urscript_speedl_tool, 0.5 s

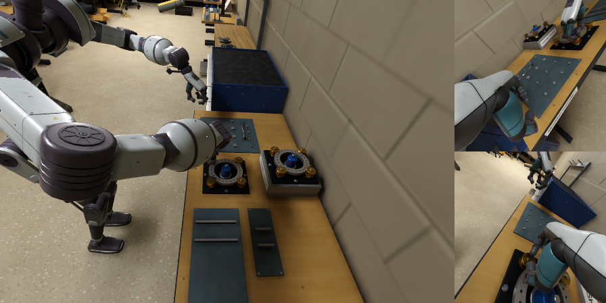R -7 703 733, 1 100 -1, 6 1 100, 6, tips 24 39 133, 26 77 136, 9 54 93. L -116 649 1124, 0 100 0, -93 0 37, 9, tips 24 -37 133, 27 -79 135, 8 -54 93. Base. Camera 1554, 6 66 75, 100 -8 0

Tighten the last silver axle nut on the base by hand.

speedl(in_tool([0.004, 0.006, 0.000, 0.00, -0.01, -1.75]), a=5) # right
rq_move(242) # right
set_thumb([0.000, 0.000, 0.000]) # right
set_index([0.000, 0.000, 0.000]) # right
set_middle([0.000, 0.000, 0.000]) # right
speedl(in_tool([0.000, 0.000, 0.000, 0.00, 0.00, 0.00]), a=5) # left
rq_move(236) # left
set_thumb([0.000, 0.000, 0.000]) # left
set_index([0.000, 0.000, 0.000]) # left
set_middle([0.000, 0.000, 0.000]) # left
set_base([0.000, 0.000, 0.000])
